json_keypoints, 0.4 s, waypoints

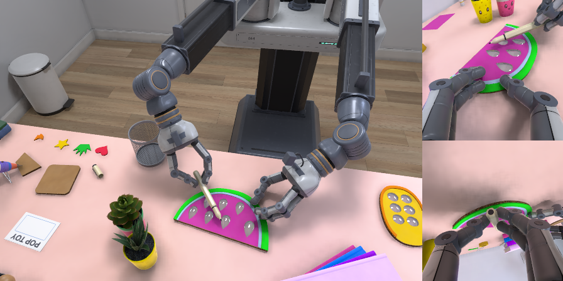R 780 -221 42, 42 48 -77, -50 83 25, 8, tips 0 -12 145, 12 12 147, -12 13 147. L 815 -70 25, 50 -71 -49, -87 -44 -24, 20, tips 0 19 145, 12 -18 147, -12 -18 147. Camera 1153 -91 606, -65 -16 -74, -20 98 -4
{"right": {"points": [729.6, -278.1, 134.6, 787.2, -232.2, 38.8, 773.3, -209.0, 45.7], "thumb": [0.0, -12.3, 145.5], "index": [11.5, 12.3, 146.8], "middle": [-11.5, 13.2, 146.7]}, "left": {"points": [755.4, 15.8, 84.2, 797.7, -78.7, 20.2, 832.5, -61.2, 30.0], "thumb": [0.0, 19.1, 145.0], "index": [11.5, -18.3, 146.7], "middle": [-11.5, -18.1, 146.6]}}

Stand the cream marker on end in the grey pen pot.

{"right": {"points": [728.6, -279.0, 149.0, 784.3, -229.8, 54.2, 774.3, -213.1, 59.2], "thumb": [0.0, -8.0, 143.9], "index": [11.5, 8.5, 145.4], "middle": [-11.5, 9.0, 145.1]}, "left": {"points": [755.3, 14.8, 81.5, 794.7, -80.8, 16.4, 834.8, -60.8, 27.7], "thumb": [0.0, 24.5, 146.5], "index": [11.5, -18.1, 146.8], "middle": [-11.5, -19.4, 146.8]}}
